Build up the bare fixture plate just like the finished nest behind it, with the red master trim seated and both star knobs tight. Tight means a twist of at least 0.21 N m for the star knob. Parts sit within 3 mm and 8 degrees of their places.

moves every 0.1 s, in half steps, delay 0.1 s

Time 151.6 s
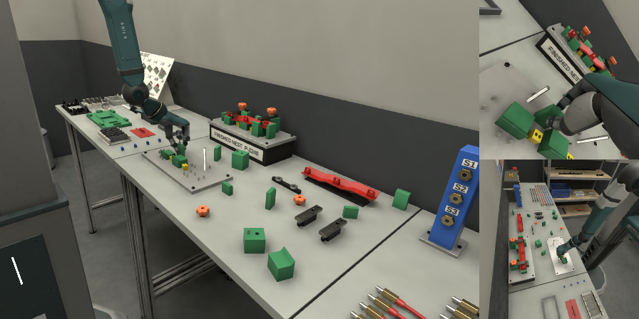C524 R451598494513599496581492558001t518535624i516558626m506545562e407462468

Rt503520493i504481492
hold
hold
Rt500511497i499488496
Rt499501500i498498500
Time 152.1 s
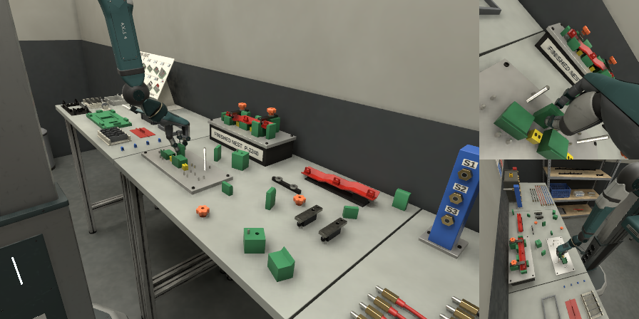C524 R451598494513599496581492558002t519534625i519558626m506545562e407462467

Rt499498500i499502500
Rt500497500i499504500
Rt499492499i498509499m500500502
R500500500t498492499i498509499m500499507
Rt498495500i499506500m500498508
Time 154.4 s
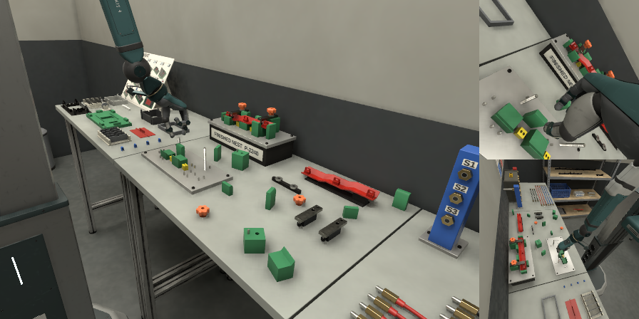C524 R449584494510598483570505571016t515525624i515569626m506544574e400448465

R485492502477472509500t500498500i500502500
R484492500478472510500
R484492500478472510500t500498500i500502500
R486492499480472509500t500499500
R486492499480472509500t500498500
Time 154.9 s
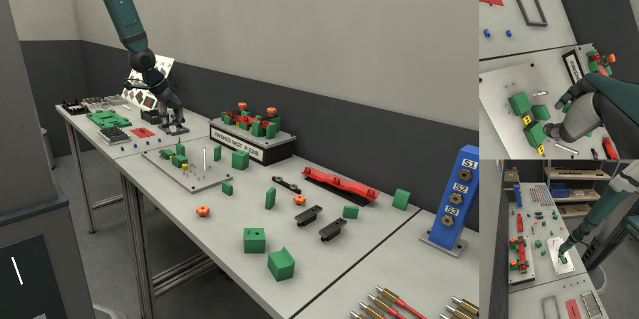C524 R445582493510594466550525583019t515523624i515571626m506544574e397445466

R484490500480470509500t500499500
R485490502481470511500t500498500i500501500
R487492501483470510500
R487494501483470510500t500498500i500502500
R485494502484470512500
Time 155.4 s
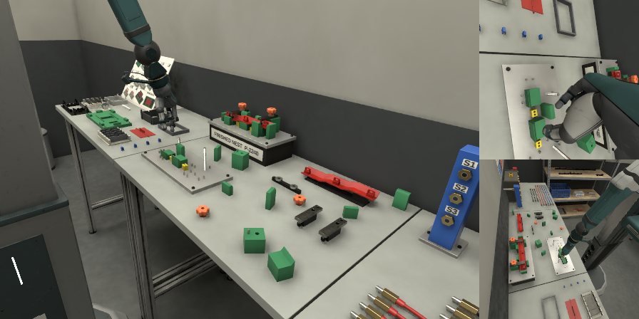C524 R441580493513588454524542588022t515521624i515572626m506544574e395444468

R485494502484470512500t500498500i500502500
R485494502484468512500
R485492502486468512500i500502500
R484494500486468512500t500499500
R484494500486470512500t500499500
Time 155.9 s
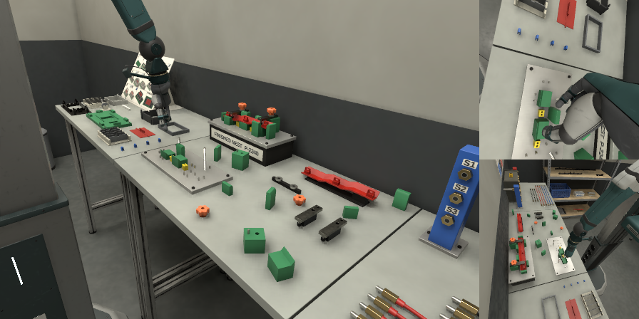C524 R437578493519583447494555583025t515519624i515575626m506544574e394444470

R483496503487470514500
R483496503487468514500t500498500
R483500503489468513500i500501500
R483502503490468515500
R485504502490468515500
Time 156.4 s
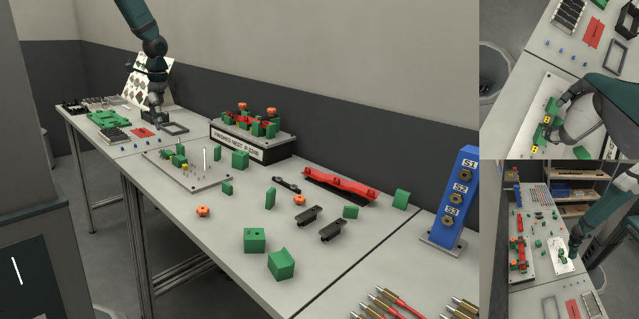C524 R433577493524580445465561571027t515517624i515576626m506544574e394446473

R485504502490468515500i500501500
R483502503491468517500
R481504504491468517500
R482504506493468516500
R482506506493470516500t501499500i500501500
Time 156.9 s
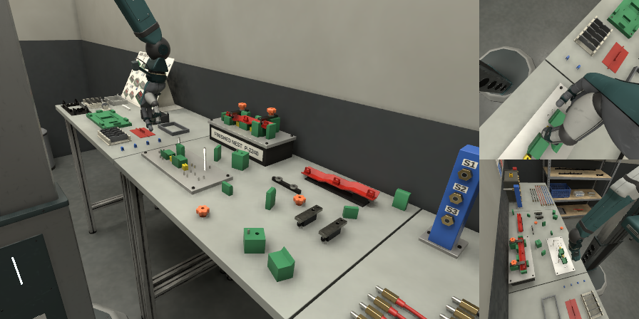C524 R429578494529579446438559552028t515517624i515577626m506544574e394450476

R482504506494470517500
R481504504494468517500t500499500
R482502506495468519500t500499500
R484504505495470519500
R481504504495470519500t500499500
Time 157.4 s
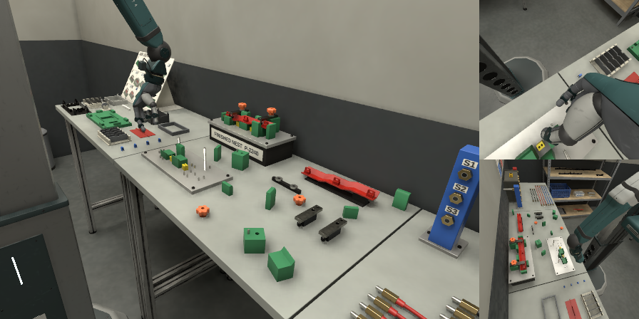C524 R425579496531581451418549529029t515516624i515578626m506544574e393454480

R481504504496470521500i500501500
R481506504496470521500
R482504506496472521500t500499500
R484504505497472523500
R485504506497472523500t500499500i500501500
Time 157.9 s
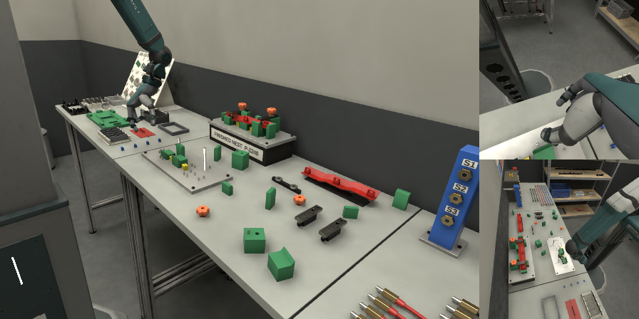C524 R420581497528585455406533504031t515515624i515578626m506544574e393459484

R484504505498472524500
R484504505498472524500t500499500
R486504504498472524500
R484506505501474525500i500501500
R484504505501474525500
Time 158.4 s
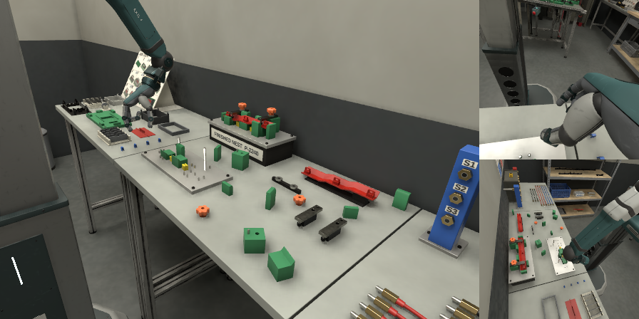C524 R416582498520590460403512480032t515514624i515579626m506544574e393465487

R484504505501476525500t500499500
R487502505500478523500
R490502503499484519500
R494500501501488513500
R496502500501494509500
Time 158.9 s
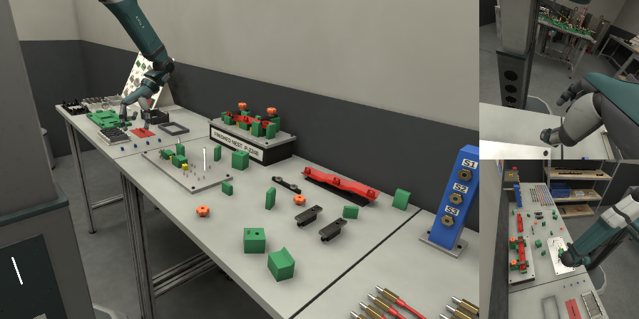C524 R413583499509592463407495463033t515514624i515580626m506544574e393470490

hold
hold
R500498500500500500500
hold
B499500500
B494500500
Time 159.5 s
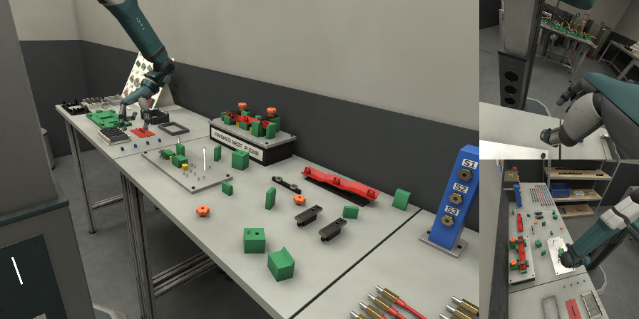C524 R412583499508593463408493462033t515513624i515580626m506544574e393471490

R500500500 B487500499
B479500499
B472500498
B465500498
B459500497
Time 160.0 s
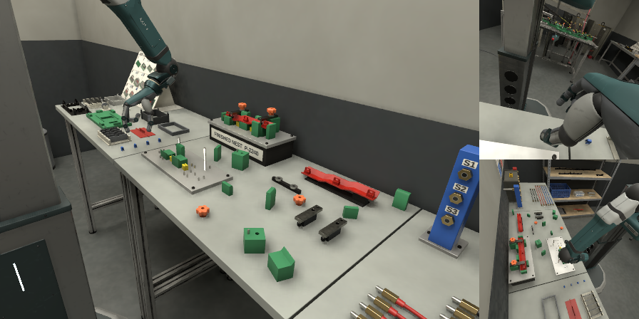C524 R419583492508592463408493462033t515513624i515580626m506544574e401471481

B453500497
B447500497
B441500497
B436500496
B433500496
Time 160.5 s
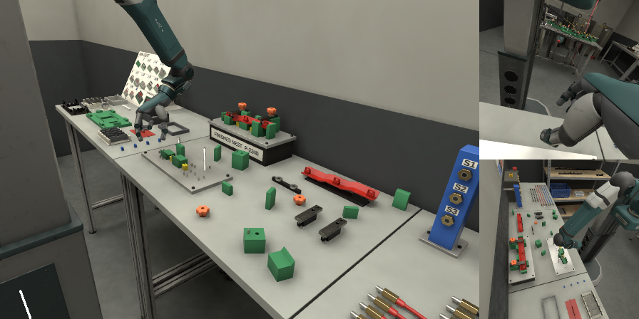C524 R436583471508592463407493463033t515513624i515580626m506544574e419471459

B429500496
B427500496
B424501495
B424501495
B423501496
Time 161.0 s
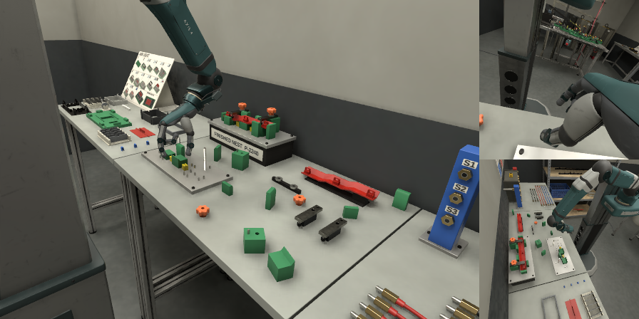C524 R462583441507593463407493465033t515513624i515580626m506544574e445471429

B423500498
B424500497
B425500497
B429500495
B432500496
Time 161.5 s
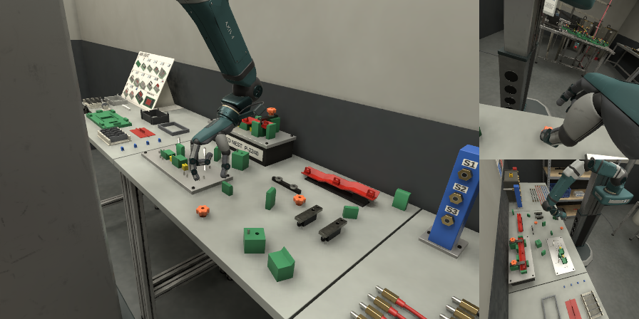C524 R487583410507593463406493466033t515513624i515580626m506544574e469471398

B436500496
B439500496
B444500496
B451500497
B457500498
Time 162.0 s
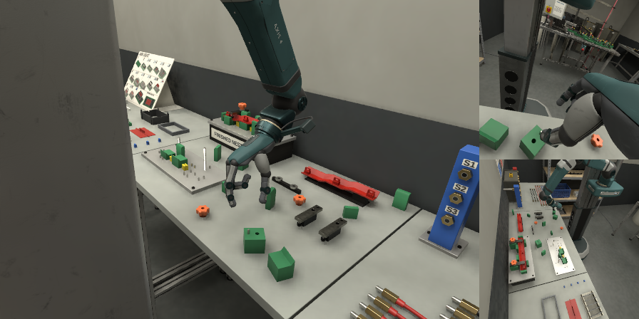C524 R507583384506593463406493467033t515513624i515580626m506544574e488471374

B464500498
B470500498
B478500498
B485500499
B493500500
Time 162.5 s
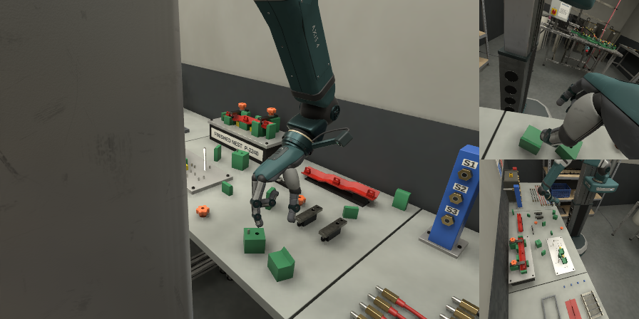C524 R517583370506593463406493468033t515513624i515580626m506544574e497471362

hold
hold
R502510499
R505522497503498501500
R506538499
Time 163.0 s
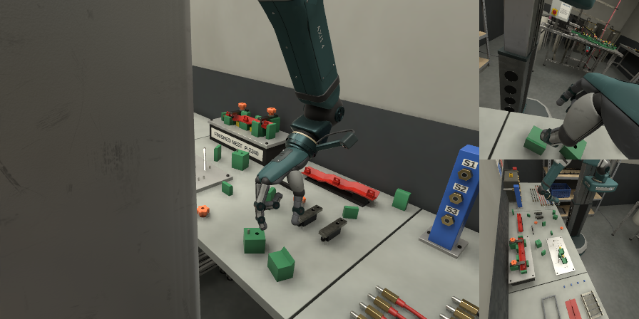C524 R518584370506593463406493468033t515513624i515580626m506544574e498472362

R505548501503498501500
R504544502503498501500
R503534501
R502524499
R501518497
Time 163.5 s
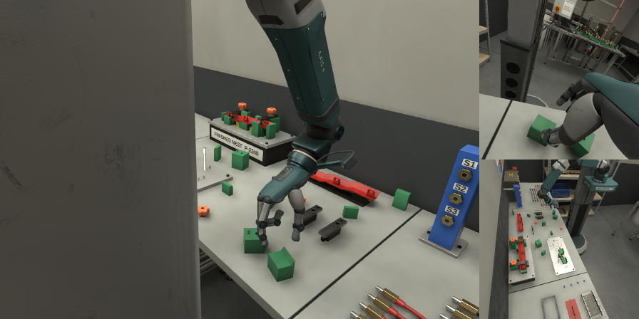C524 R519594370505593465406493466033t515513624i515580626m506544574e500481363

R500512500
R500508500
hold
R500502500
hold
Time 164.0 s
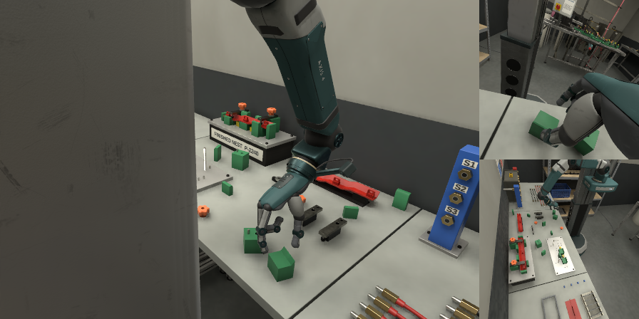C524 R519596370505594465406493466033t515513624i515580626m506544574e500482363

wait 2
R500504500
R502510499502500499500
R502512499
R502510499
R502510499
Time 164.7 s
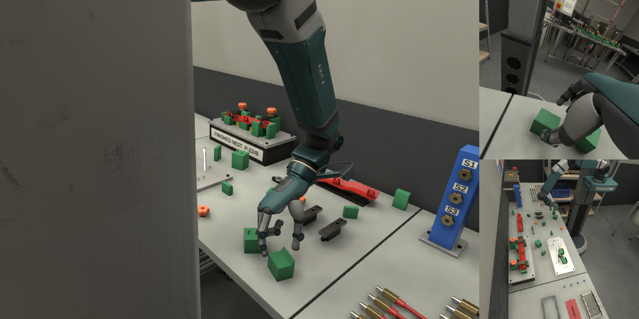C524 R519598370506594466406493466033t515513624i515580626m506544574e500484363

R502512499
R500512500
R500512500
R500512500
R500514500
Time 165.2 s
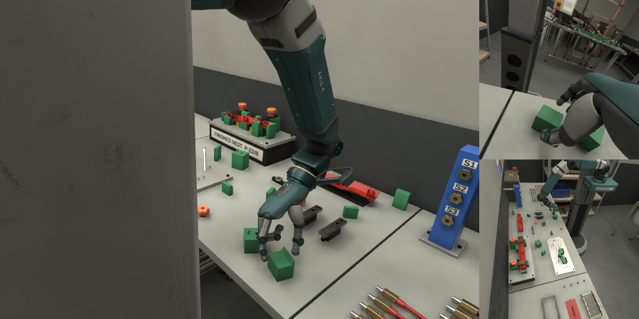C524 R519602370506594466406493466033t515513624i515580626m506544574e500487363

R499514498
R497512499
R498512501
R500510500
R500506500
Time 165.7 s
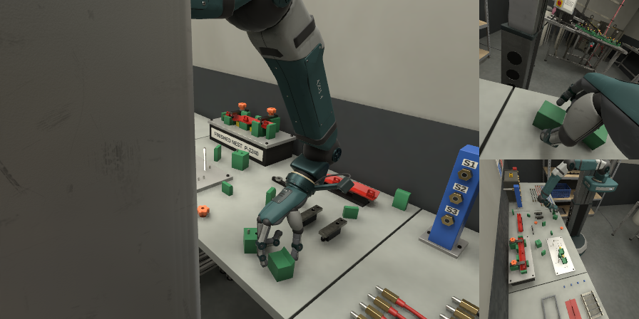C524 R519605370506594466406493466033t515513624i515580626m506544574e501490363

hold
hold
Rt500501500i500499500
Rt500505500i500495500
hold
Rt500505500i500495500
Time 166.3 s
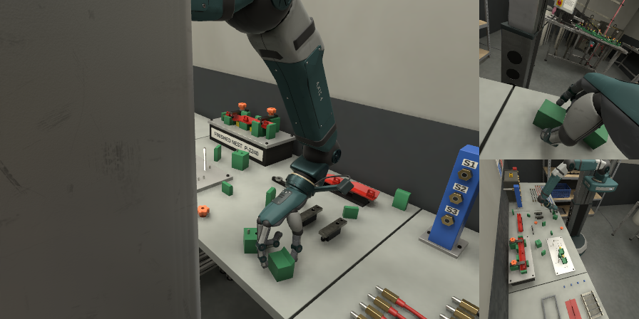C524 R519605370506594466406494466028t515517624i515576626m506544574e500490363

Rt500502500
Rt501508499i501491499m500500498
Rt500503500i500496500m500500499
Rt500508499i500491498m500500498
Rt500501500i500498500m500500501
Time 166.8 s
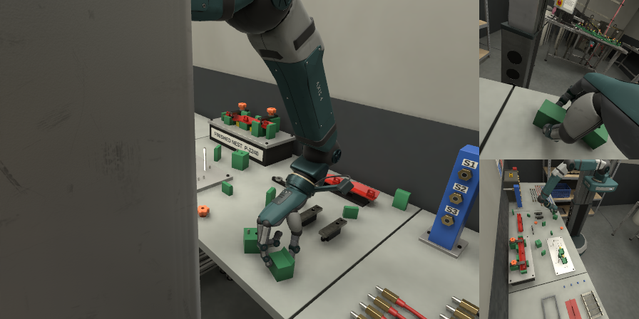C524 R519605370506594466406494466019t515522624i515570625m507544573e500490363

Rt501509498i501491498m500500499
Rt501516496i502484496m500500497
Rt501518496i502482495
Rt501518496i502481495m500500497
Rm500500497
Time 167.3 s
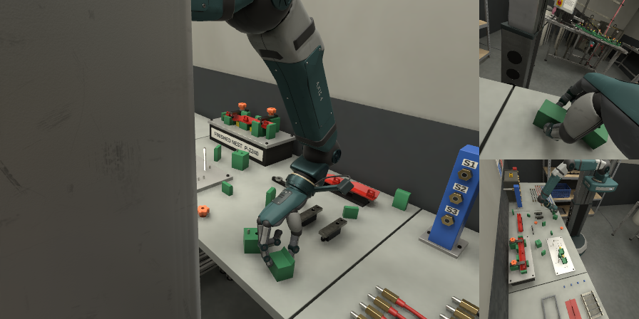C524 R519605370506594466406494466017t515524624i515568625m507544570e500490363

Rm500500497
Rm500500497
hold
Rt501519495m500500497
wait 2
R500498500m500501498
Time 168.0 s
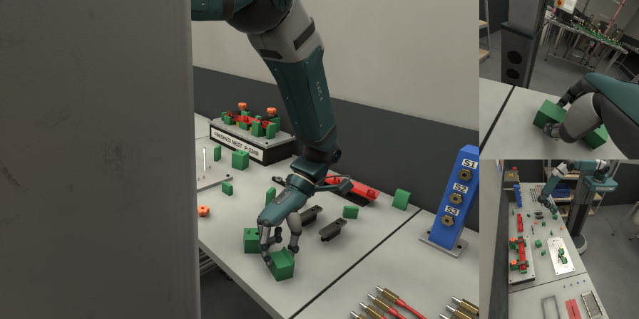C524 R519605370506594466406494466017t515524624i515568625m507544564e500490363

R501494502
R501478502
R500456500
R499440503500504496500
R500434507497510488500
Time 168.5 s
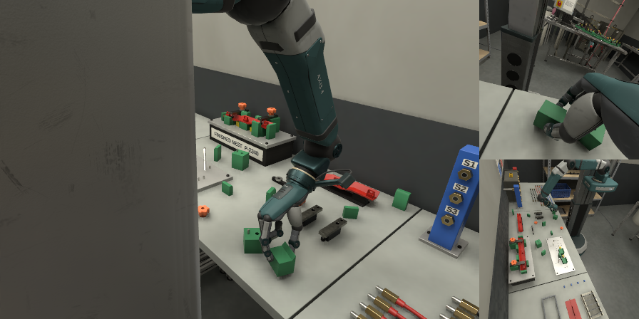C524 R519597370507594466406495467017t515524624i515568625m507545563e500483363

R498446513495516480500
R497468515495520475500
R495484515494522473500
R495488512496524472500
R495488512497526474500
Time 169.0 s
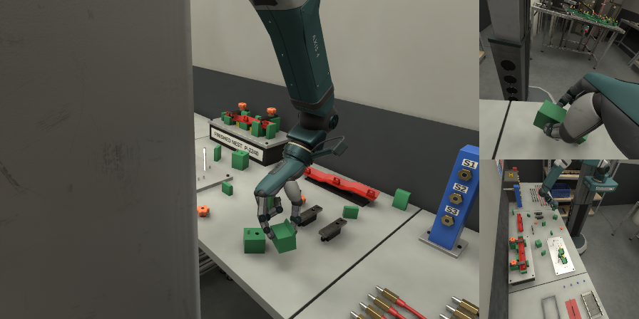C524 R519589374519590460403512481017t515524624i515568625m507545563e496471363

R497488511498526473500
R497488511499526475500
R495486512499526475500
R495488512500528477500
R496488514502528476500
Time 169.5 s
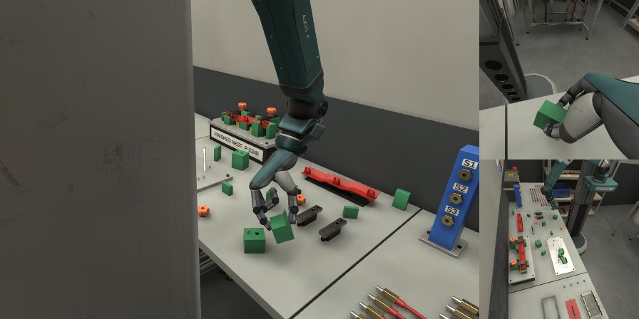C524 R518586377529584453406535504017t515524624i515568625m507545563e493463364

R498488513503528477500
R498486513503530477500
R498488513504530479500
R498490513505530481500
R498490513505530481500
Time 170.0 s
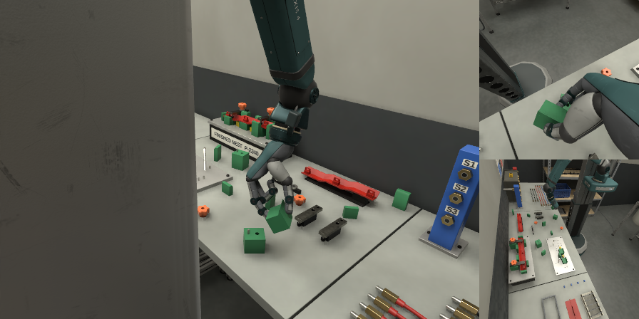C524 R517583380532579447419552528017t515524624i515568625m507545563e489457363

R498490513506530483500
R500490512506532483500
R500488512509532483500
R499488510509532483500
R500488512510532485500
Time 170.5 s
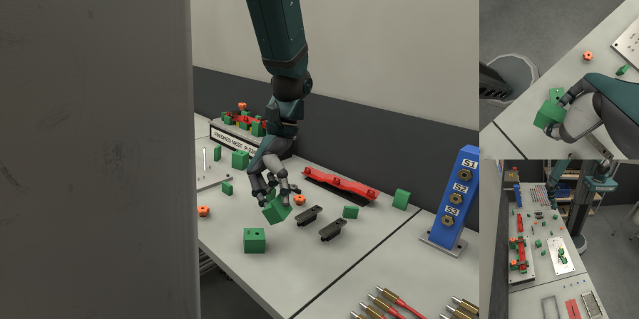C524 R517580383529577443440561551017t515524624i515568625m507545563e487451361

R498490513510532485500
R499488514511532487500
R497490515511532487500
R494492517512532489500
R493494520512532489500
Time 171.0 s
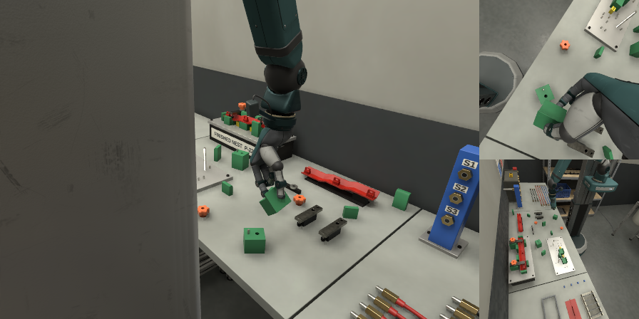C524 R516578387522579442465562571017t515524624i515568625m507545563e484446360

R492496523515532489500
R490498527515532489500
R489500529516532491500
R488500532517532490500
R489502534518532492500
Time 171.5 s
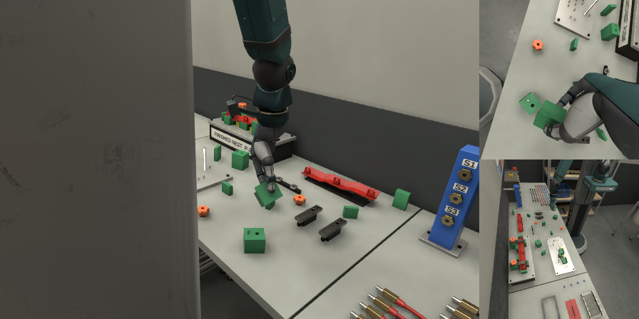C524 R513577394514584447493554584017t515524624i515568625m507545563e481444360

R488502532519530493500
R487500533520530495500
R484500532520530495500
R484502532520530498500
R486504531521530500500
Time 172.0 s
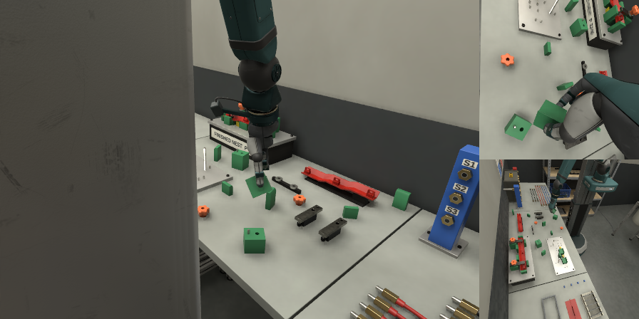C524 R510578402505591460520539590017t515524624i515568625m507545563e478442361

R487504530522530499500
R486502529523530500500
R486500529523530500500
R487500530524528502500
R488502532523528503500
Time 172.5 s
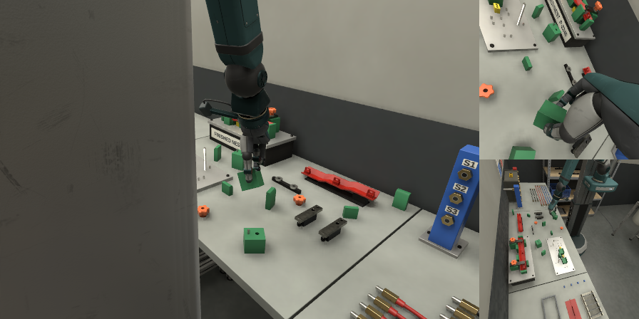C524 R506579411497598478544521587017t515524624i515568625m507545563e476443363

R486502531524526505500
R486502531526526506500
R486502529526526506500
R488502528526526508500
R486502529526524508500
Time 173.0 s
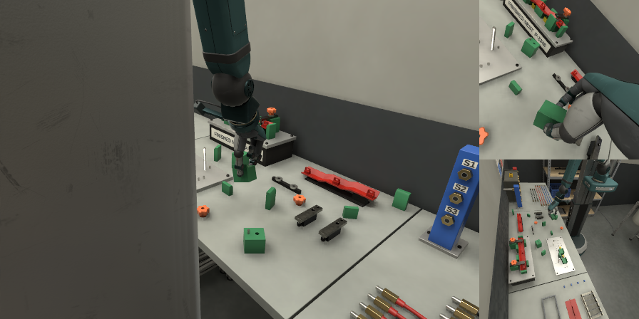C524 R503580419489599501563506577017t515524624i515568625m507545563e475445365

R485502530527524510500
R486502529527522510500
R491502524524520509500
R494502517518514508500
R496502514513510506500
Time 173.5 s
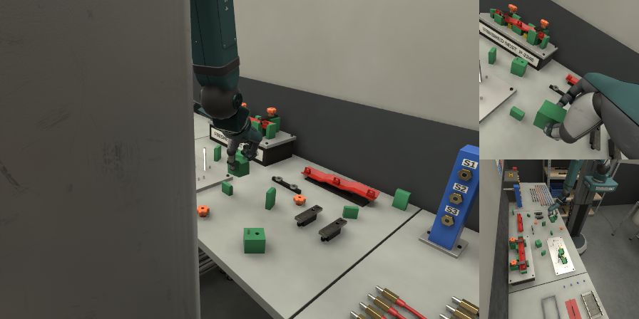C524 R500580427484595525577497563017t515524624i515568625m507545563e474449369

R496500509508506502500
R498500504
hold
hold
B501500500
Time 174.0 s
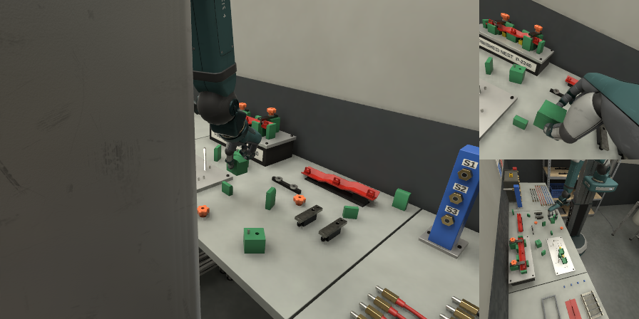C524 R499580429483594530579495561017t515524624i515568625m507545563e474450369

R498500501 B509500501
B523500503
B540500506
B552500509
B559501511
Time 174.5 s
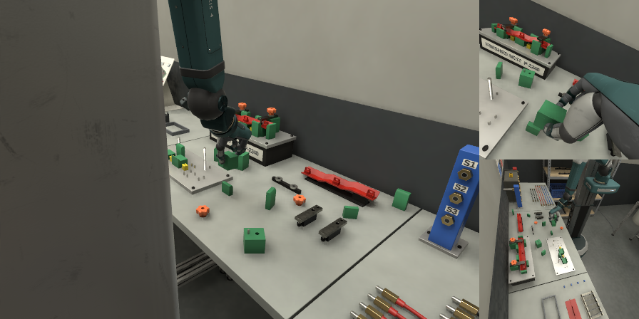C524 R488580441482594530579495562017t515524624i515568625m507545563e464450381

B560501511
B556501509
B547500506
R501498497500500500500 B535500505
B518500503
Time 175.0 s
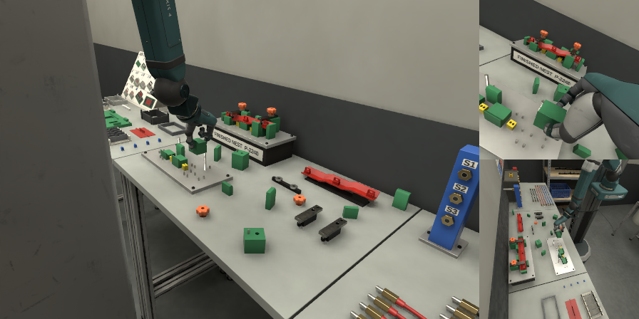C524 R468580463482594529577495564017t515524624i515568625m507545563e446450402

hold
hold
hold
hold
hold
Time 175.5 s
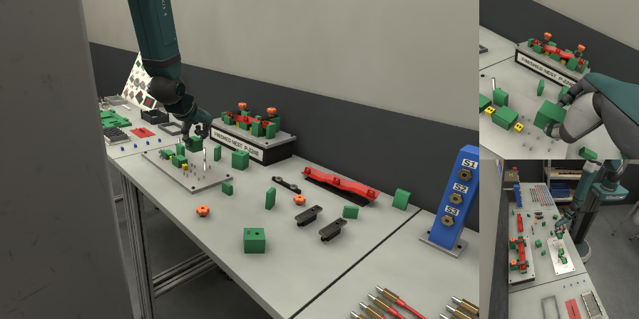C524 R467580464482594529576495564017t515524624i515568625m507545563e445450403

hold
R498512501501500502500
R493526504503502501500
R490540506504502502500
R490548506504502502500
